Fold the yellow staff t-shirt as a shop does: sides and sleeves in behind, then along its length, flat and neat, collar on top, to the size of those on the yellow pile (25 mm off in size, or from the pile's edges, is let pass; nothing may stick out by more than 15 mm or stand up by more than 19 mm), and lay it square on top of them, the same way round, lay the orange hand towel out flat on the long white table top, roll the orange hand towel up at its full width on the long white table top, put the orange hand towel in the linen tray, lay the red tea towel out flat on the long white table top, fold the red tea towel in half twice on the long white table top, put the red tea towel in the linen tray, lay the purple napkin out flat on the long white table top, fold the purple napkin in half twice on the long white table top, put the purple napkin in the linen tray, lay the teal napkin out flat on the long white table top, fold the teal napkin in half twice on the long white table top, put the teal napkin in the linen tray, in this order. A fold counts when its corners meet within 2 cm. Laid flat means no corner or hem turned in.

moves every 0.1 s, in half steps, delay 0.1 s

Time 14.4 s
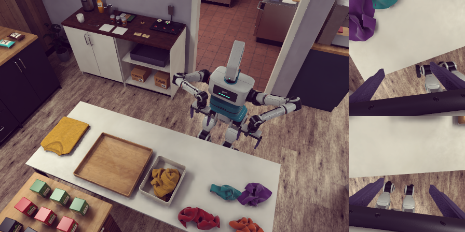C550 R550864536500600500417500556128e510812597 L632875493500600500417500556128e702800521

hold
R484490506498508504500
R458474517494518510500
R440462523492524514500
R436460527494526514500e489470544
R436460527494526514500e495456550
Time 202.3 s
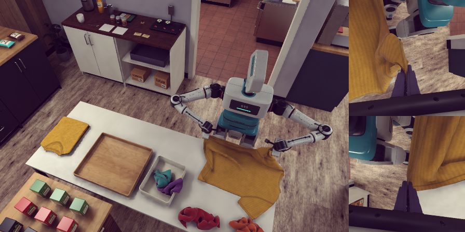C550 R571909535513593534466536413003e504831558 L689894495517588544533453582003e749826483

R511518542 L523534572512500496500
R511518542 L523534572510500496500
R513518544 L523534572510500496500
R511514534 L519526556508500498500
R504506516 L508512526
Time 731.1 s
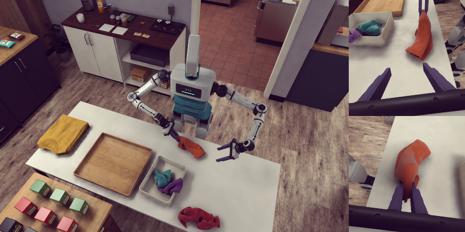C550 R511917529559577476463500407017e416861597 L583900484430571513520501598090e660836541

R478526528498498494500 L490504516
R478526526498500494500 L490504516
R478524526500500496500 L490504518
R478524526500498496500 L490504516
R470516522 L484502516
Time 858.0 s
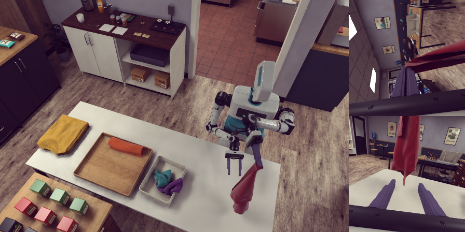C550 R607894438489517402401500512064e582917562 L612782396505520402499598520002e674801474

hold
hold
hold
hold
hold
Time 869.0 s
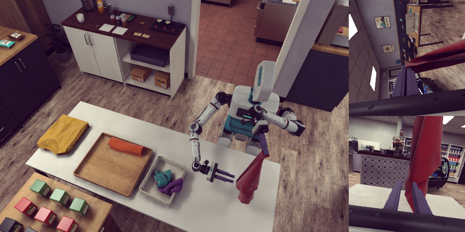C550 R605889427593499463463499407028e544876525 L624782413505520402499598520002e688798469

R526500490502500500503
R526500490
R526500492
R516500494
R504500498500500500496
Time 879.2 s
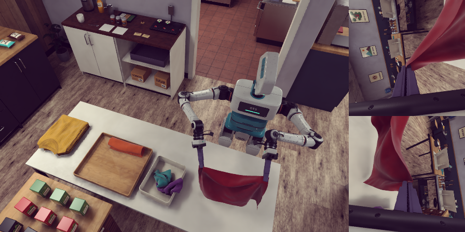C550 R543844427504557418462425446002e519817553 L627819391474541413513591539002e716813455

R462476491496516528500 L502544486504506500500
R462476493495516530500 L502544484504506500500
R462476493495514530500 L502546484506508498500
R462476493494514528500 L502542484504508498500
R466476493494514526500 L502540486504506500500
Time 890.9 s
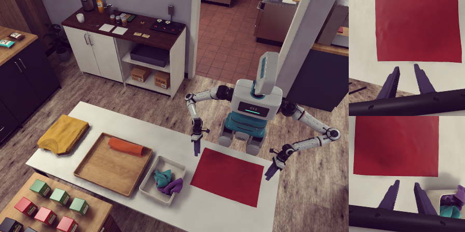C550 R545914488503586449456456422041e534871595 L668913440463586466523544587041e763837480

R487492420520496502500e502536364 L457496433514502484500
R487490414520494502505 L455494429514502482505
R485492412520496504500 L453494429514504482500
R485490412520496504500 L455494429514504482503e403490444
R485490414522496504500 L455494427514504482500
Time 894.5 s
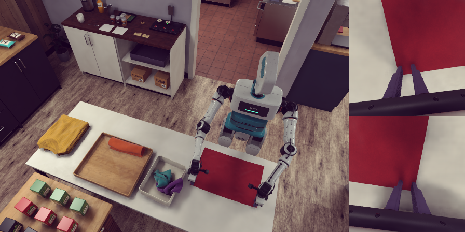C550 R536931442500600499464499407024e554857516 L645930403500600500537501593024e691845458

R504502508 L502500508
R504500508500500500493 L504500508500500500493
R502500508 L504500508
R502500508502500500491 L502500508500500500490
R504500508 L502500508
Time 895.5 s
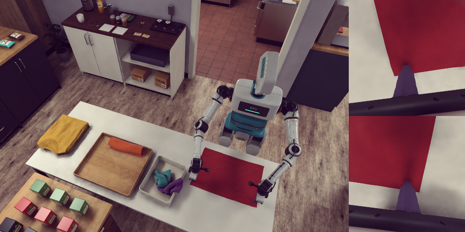C550 R538931445500600499464499407000e552860519 L646930406500600499537501593000e697845457

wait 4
R500498500 L500498500
R500496500500500500515 L500496498500500500515
R498494494 L498496492
R494496488500500500531 L496498488500500500531
R494500484 L494500486
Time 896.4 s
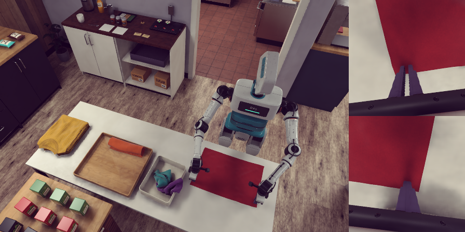C550 R537930444500600499463499407000e552859518 L645929405500600499537501593030e695845457

R494500484500500500540 L494500484500500500515
R494500484498500500534 L492500484
R496500484 L494500486
R498502490500500500500 L496502492
R498504496 L500504496
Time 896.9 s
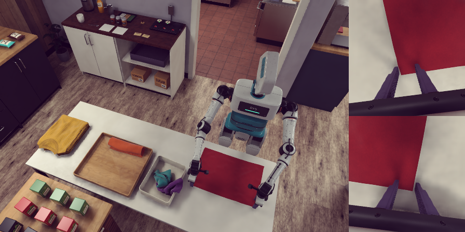C550 R536930441500600499464499407046e556854512 L644929401500600500537500593045e687845459

R500506500 L500506498
R500508500 L500506500
hold
L500502500
hold
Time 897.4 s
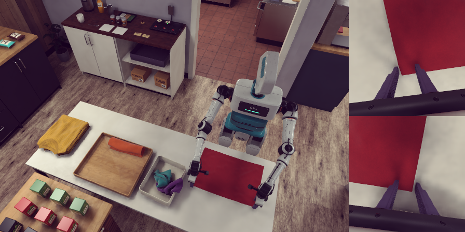C550 R536931440500600499463499407046e557853512 L644930401500600499537501593045e686845459

hold
R500504504500500500493 L502502502500500500493
R502504508500500500485 L504502506500500500486
R502504510 L504502508
R502504510500500500478 L504502508500500500490
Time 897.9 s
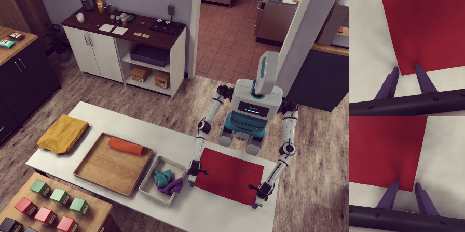C550 R536931442500600499464499407046e555856514 L644930402500600499537501593038e689845458

R504504510 L502502508500500500490
R502504506500502500490 L502502508500500500490
R502504508 L502502508500500500490
R504504510500500500493e494520512 L504504508500500500490
R504504510e494520512 L504502506500500500490e514494496
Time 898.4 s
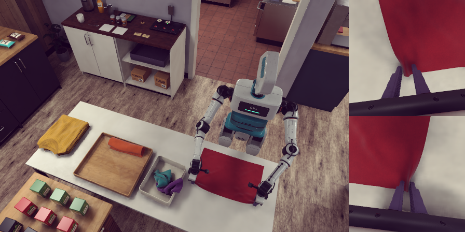C550 R537931444500600499463499407008e553859517 L645930404500600499537501593021e694845457

R502504508500500500495 L504502506502500500490
R502504510 L502502508502500500490
R504504510 L504502508500500500490
R502504508 L502502504500500500494
L500502500500500500494
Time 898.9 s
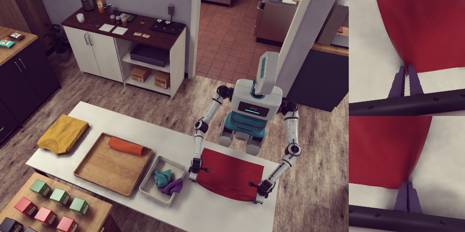C550 R538931445499600499463499407003e552862520 L646930406500600500537500593014e696844457

L498502500500500500493
L500502500500500500495
hold
R500504500
hold
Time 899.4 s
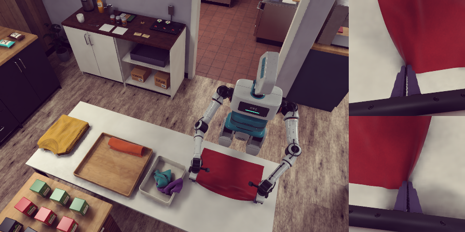C550 R538931446500600499463499407003e552862520 L646930406500600500537500593004e697844457

hold
L498502498
hold
hold
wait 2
R502486508498500500500 L502486504496500502500
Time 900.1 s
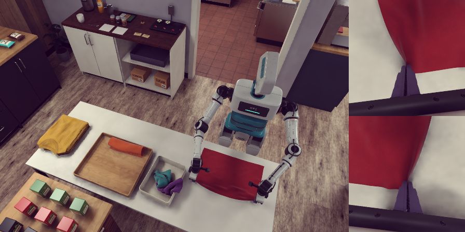C550 R538931446500600499463499407003e552862519 L646930406500600500537500593002e696845457

R504470514496500500500 L506468512494500502500
R506460518494500502500 L508458516494500502500
R508460520492500502500 L508460518494500504500
R512460530488500500500 L512460526490500508500
R517460542482500500500 L517458540486500512500
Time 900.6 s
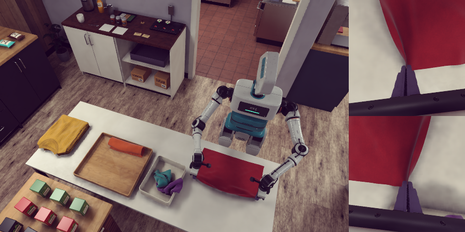C550 R539923450498600492463492407003e544867531 L648922410497600493537507593002e712840455

R519458550480500500500 L519458548486500514500
R521460552480500500500e457512581 L519460548486500514500e582478517
R521472550480502498500e461506581 L519470548486500514500
R521484550480502496500 L519482550486498514500
R523486550480502496500 L521486550486498516500
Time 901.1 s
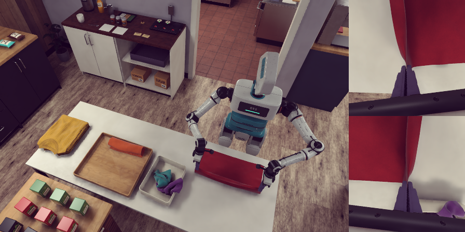C550 R545913463497596473463473411003e535872554 L653912423484596478534526590002e736835460

R521486550480502498500 L521486550486498516500
R521486552480502498500 L521486550486498514500
R521488552480502498500 L521488550486498514500
R521498550480502496500 L521498550488498514500
R523508550482502496500 L521508548490498514500
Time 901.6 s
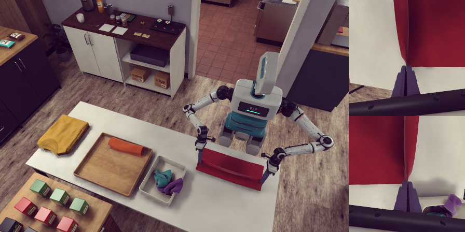C550 R551909477497589454460457419003e531871579 L659908436471589465527543586002e753836470

R523512550484502496500e510492590 L519512548490498514500
R521512550484504496500 L521512548490498514500
R519512550484504496500 L521510548490496514500
R521512550484502498500 L521512548490496514500
R523522550486502496500 L521524548490498512500
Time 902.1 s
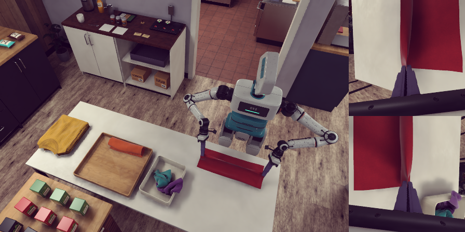C550 R557912491499580440457446428003e535866604 L665911450460580456518554582002e765838482

R523534550486504496500 L521534548492498512500
R521540550486504496500e578508591 L521536546492496512500
R519538548488504496500e593516584 L519534544494496512500
R511532536492504498500e577514559 L513528532496498508500
R506524520e551510531 L508524518
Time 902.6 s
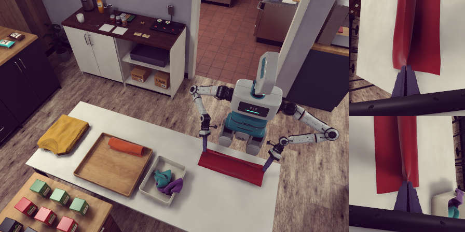C550 R563921504499572430452439437003e554867626 L670920463453572449509561579002e770841490

R506522514e534508517 L506520510498500502500
R506522514500500498500e532506515 L506520512
R506520514498500498500e532504517 L506520514
R504518512e528502516 L504518512500500502500
R502512508e518502510
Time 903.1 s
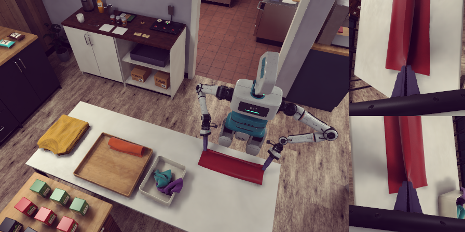C550 R564927508500571429452438438003e563869630 L672926466452571448508562578002e770843491

L502504502
hold
hold
hold
R500500498 L500500508
R500502496498500500515e512510500 L500500514500498500515
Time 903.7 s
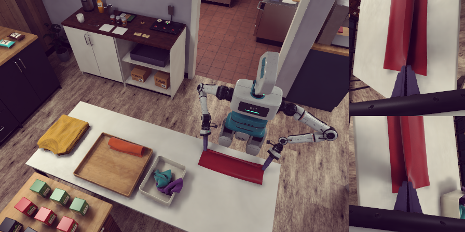C550 R564928508500571429452438438003e563869630 L672927467451571449508562578002e770844491

R498498494498500500511e516514498 L500498506500498500511
R496492492500500500524e510512496 L500494496500500500524
R494492492e500508494 L500490490
R494492492 L498492490
hold
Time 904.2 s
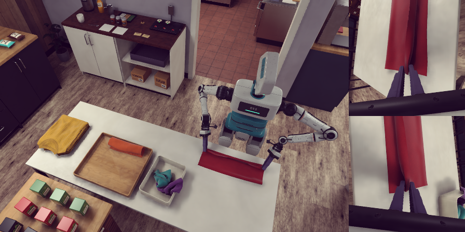C550 R563926506500570429452438438014e565872629 L672925467452571448507562578014e770843492

R498498500 L500498498
R498498514500500498500 L510498506502500502500
R498498528502498494500e504474522 L518498514504502502500
R501498534502498494500e510474526 L522498518504502502500
R499498532502498494500e506470524 L524498516504502502500
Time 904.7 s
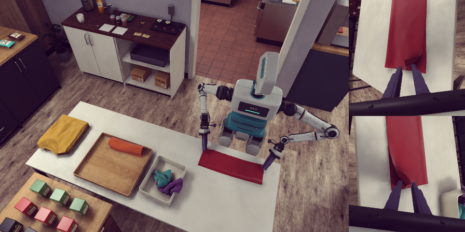C550 R563926511502571430450440437027e566867633 L675925469450571450507560579026e773839495

R490498526e502474518 L526498508506502502500
R480496522502500498500e506480514 L526498500
R478496520502500496500e510488512 L528498496502500502500
R478496514502498496504e506494506 L526496492504500502504
R472488486506498500500e476514480 L513486470506502496500
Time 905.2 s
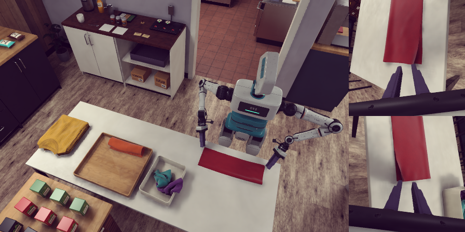C550 R559925517506572431449443436027e567862637 L683924469449572454507557582026e777831500

R465476459512496502508e439526451 L499472444506504490508
R461470447514496504500e417524433 L491468434508504490500
R461468445514496504504e411512427 L491468436508504490504
R463468447512496504500e411502421 L493468436508504488500
R465470451512496504500e421490425 L491470442508504490500
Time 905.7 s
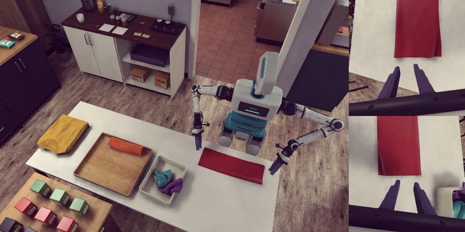C550 R549917504506580440453449428039e546867619 L682915452455580460515551585038e776830498

R477482468508498502500e453490453 L491482466506504494500
R492492490
hold
hold
hold
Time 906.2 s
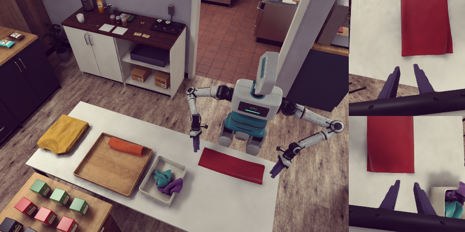C550 R546914500506582443454452426039e540865613 L680913448456582463518548586038e775830495

hold
R518510506512498502490 L494510516508502490490
R536518513524496504481 L487520534514504480480
R540520515528496506500 L481522540518504476500
R540520519530496505479 L483520540518504476471
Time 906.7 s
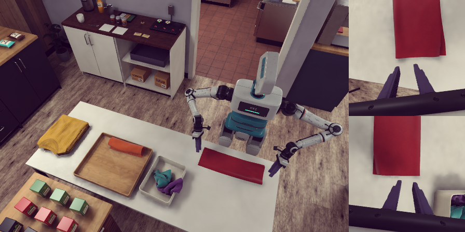C550 R552918502505589455457462418020e535864606 L678916454466590472525538589031e770835488

R540520519530496505500 L483518540518504476500
R538522519528494506490 L483518538518504476490
R538522517528494506500 L483518538518506478500e443522445
R538518517528496504500 L487520540518506478500
R528518518524496504500 L495522534514502480500
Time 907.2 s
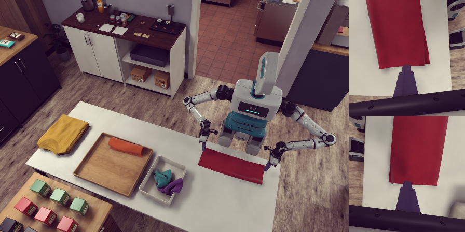C550 R562923508502598481462483409000e533873587 L674921464486598488536516592000e756842474

R516522518518498504500 L500524526510500484500
R512524518516500504500 L502526522510502486500
R512524516516500502500 L504524522510502488500
R508520514512500500500 L506520522508500492500
R508514516506500500500 L506514520
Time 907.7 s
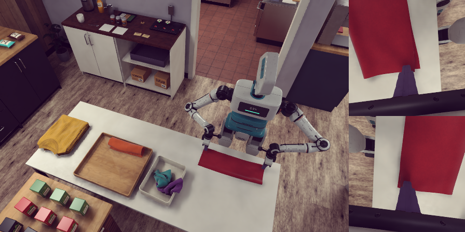C550 R566929512499600497463497407000e536878581 L674927471499600497538503593000e748846469

R506512516504500500500 L506512518504500498500
R504512514504500498500 L506512518
R502508508 L504508510504500500500
L502502504
L500500500500500500500
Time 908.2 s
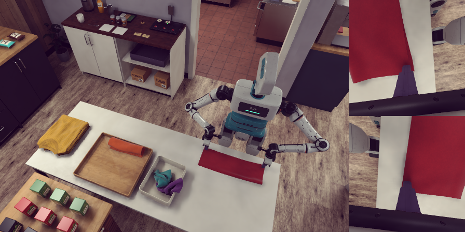C550 R567931515500600499463499407000e537878582 L676930474500600500537500593000e748847470

R500500500e496492500 L500498500
R500488500e486482494 L500488500
R498476496498500500514e478474490 L500474496500500502514
R482460474490500496513 L503460466496500510513
R463448451482500490526 L507454434492498518526
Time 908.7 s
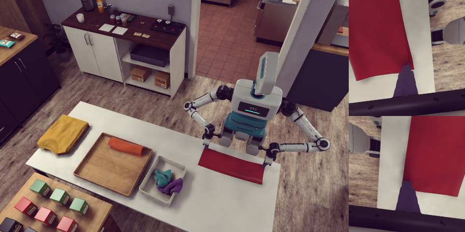C550 R565926513501600496463496407001e533873581 L676924471496600498537503593000e751844471

R455442439478500488500 L507450422490498522500
R457446441478502490500 L507452426490498522500
R473466464486502494500 L503470454492500514500
R492488488494500498500 L502490484
L500500498
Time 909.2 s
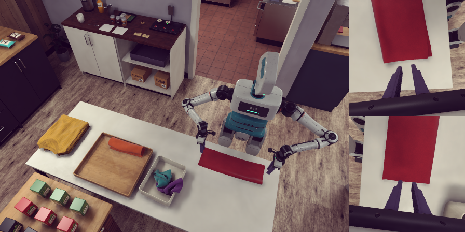C550 R557915501508598481462486409026e529867582 L677915457482598492535514592026e761837478

hold
hold
hold
B500500505
B500500518
L502500500 B500500536
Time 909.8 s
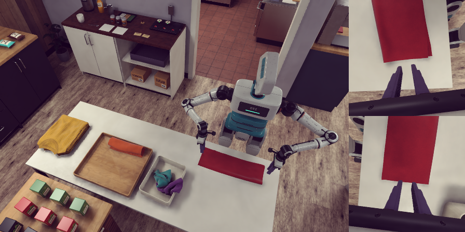C550 R558915499508598481464485408026e528867580 L680915457482598491533514593026e763837480

R502500498 B500500551
L502500500 B500500558
B500500557
B500500549
B500500534
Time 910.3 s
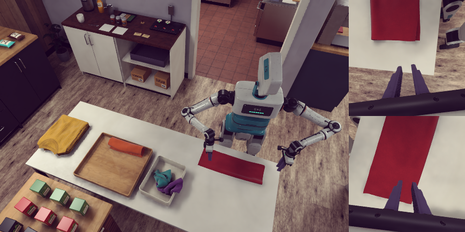C550 R574915481512598483483485403026e528868554 L701915465484598488514515598026e778837504

B500500515
R498500502 L498500500
hold
hold
R500500500
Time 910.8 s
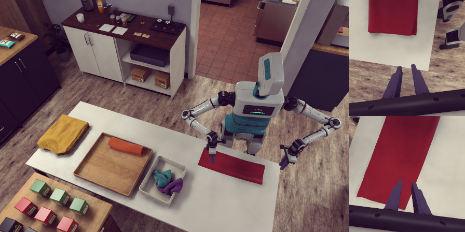C550 R576915479512598484485485402026e528867551 L703915466485598487511514598026e779837507

hold
hold
R534496493502484502503 L514492486498502502505
R570492489502468506506 L530486472498502506500
R584490485502462508500 L535484465498502508500
R584490485504462506509e535508413 L533482467496502508503
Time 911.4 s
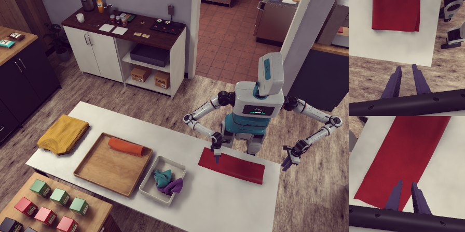C550 R588914477511599487505487401029e534873539 L708913461481597486512516598031e781835511

R582490487504462506500e529486412 L533482467496502508500
R582490487502462506503e531480413 L535482467498502506500
R582492487502464504500e537478415 L533484467498502506500
R580492487504464504503e541472417 L533484467496502506505
R580490487504462504500e545464419 L533482465496504506500
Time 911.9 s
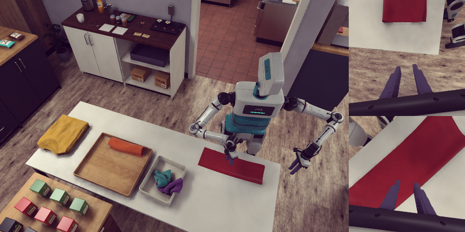C550 R610912473509599495540491409041e544867515 L718908452474595484513520597038e784832516

R582492487502462504500e551460421 L533482467496504508500
R584504483502466504500e555460427 L528486474496502508500
R584516479500468504500e565476439 L520488480496500510500
R586522477500468502500 L516488484496502510500
R586522477500468502503 L516488486496502510500
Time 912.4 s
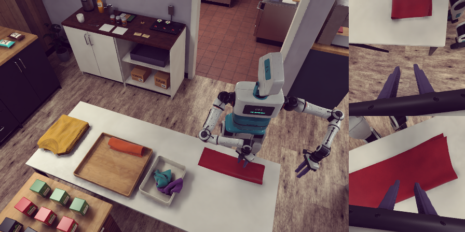C550 R633914468505600499568496427041e562860496 L724904445466592482514524596038e786831519

R586522477498470502500 L518486484496502510500
R586524477498470502504 L518486484496502510500
R586522473500468502500 L516486484496502510500
R584520473500468502500 L516486484496502510500
R582520475498468502500 L518486484496502510500
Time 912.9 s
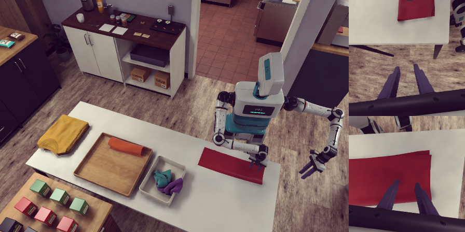C550 R656920461501600501587500451045e586858488 L729900441457588480513529595038e786830521

R578518477498472500500 L518488484496502510500
R548512485498482500500 L510492490496500506500
R516504494498494500504 L504498498498500502500
R500500498498500498500
hold
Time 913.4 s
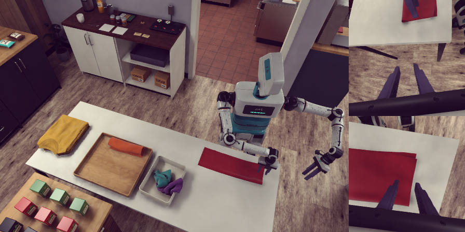C550 R667923457500600500593500464045e598856487 L732899439452585478513531594038e787830522

L500500498
R500500502500500500503
R500500502500500500497
hold
hold
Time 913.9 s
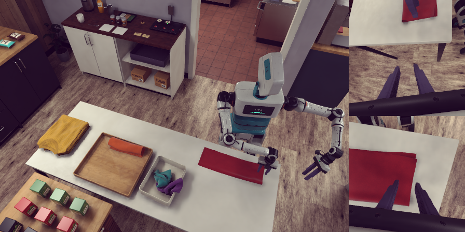C550 R667923458500600500593500463046e598856487 L732899438452585478512531594038e787830522

R500512502502500502500
R500522504502500504503
R500526506502500504500
R500526504
R500522504500500502500
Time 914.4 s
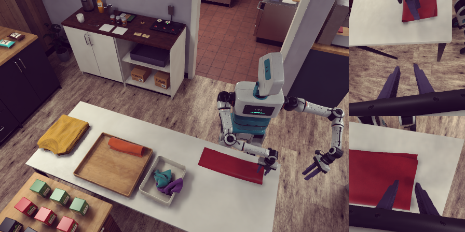C550 R667928458498600502593502463049e600858488 L732899438452585478513531594038e787830522

R500516502
R500514500
R500514500
R500508500
R500502500500500500492
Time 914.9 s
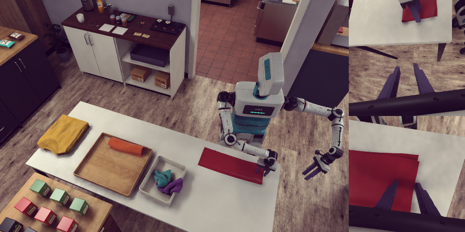C550 R667932459497600501593503463049e601859489 L732899438452585478513531594038e787830522

R496502500
R494502502500500500485
R492502502
R492502504500500500478
R492502504
R492502504500500500490 L500500500
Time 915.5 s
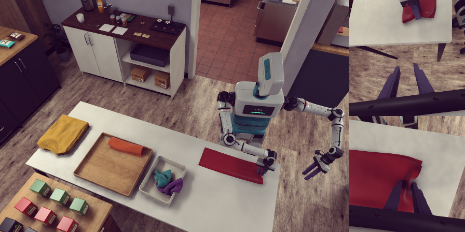C550 R665931459497600501593503463026e599860489 L732899438452585478512531594038e787830522

R492502504500500500490
R492504502500500500493
R490502502
R490502502500500500493
R492504504
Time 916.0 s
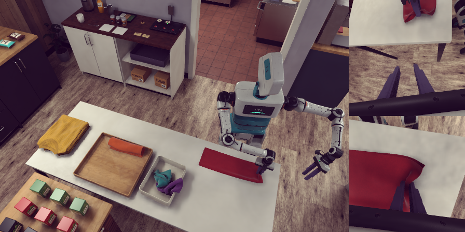C550 R663931460497600501593503464006e596860489 L732899438452585478512531594038e787830522

R492504504
R494504502
R496504500502500500500
R498504500502500500490
hold
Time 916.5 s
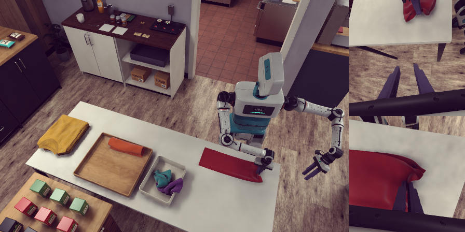C550 R662931461498600502593503464004e595860489 L732899438452585478512531594038e787830522

hold
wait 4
R494484500498500498500
R490466502
R490456500498500496500
R488454502500500494500
